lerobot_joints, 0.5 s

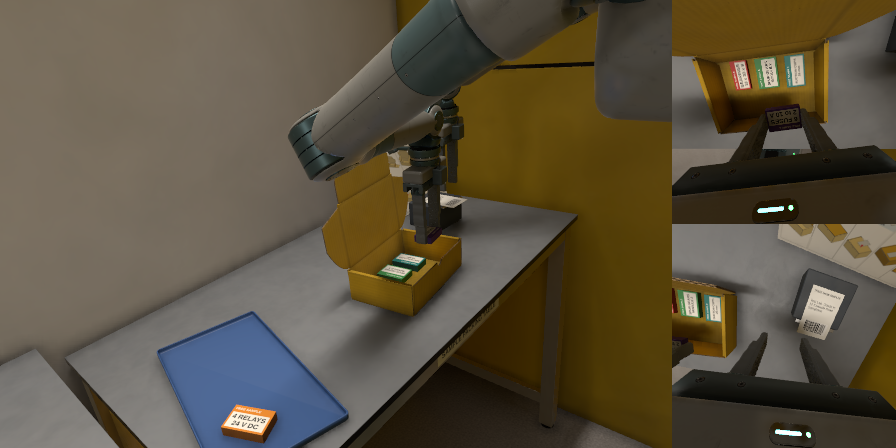R joints 83 37 -113 87 85 -62 39, 640 -260 162, 0 -1 -100, 23 -97 1, 61. L joints 59 10 -88 90 60 -87 95, 527 -43 124, -1 1 -100, 26 -97 -1, 59. Torso joints 926. Base. Camera -135 725 584, 74 -56 -38, -64 -76 -12
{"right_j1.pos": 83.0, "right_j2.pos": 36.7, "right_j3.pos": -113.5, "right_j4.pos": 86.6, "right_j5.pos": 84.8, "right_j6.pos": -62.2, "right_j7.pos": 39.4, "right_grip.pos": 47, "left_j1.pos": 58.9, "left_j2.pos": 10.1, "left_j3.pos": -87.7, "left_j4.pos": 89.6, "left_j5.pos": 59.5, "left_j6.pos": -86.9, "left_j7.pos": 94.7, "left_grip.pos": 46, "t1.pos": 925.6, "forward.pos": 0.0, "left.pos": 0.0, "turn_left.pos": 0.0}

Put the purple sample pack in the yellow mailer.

{"right_j1.pos": 83.0, "right_j2.pos": 36.7, "right_j3.pos": -113.5, "right_j4.pos": 86.6, "right_j5.pos": 84.8, "right_j6.pos": -62.2, "right_j7.pos": 39.4, "right_grip.pos": 47, "left_j1.pos": 52.8, "left_j2.pos": 5.4, "left_j3.pos": -91.6, "left_j4.pos": 75.3, "left_j5.pos": 54.7, "left_j6.pos": -76.6, "left_j7.pos": 88.1, "left_grip.pos": 36, "t1.pos": 925.4, "forward.pos": -0.1, "left.pos": 0.1, "turn_left.pos": 0.0}
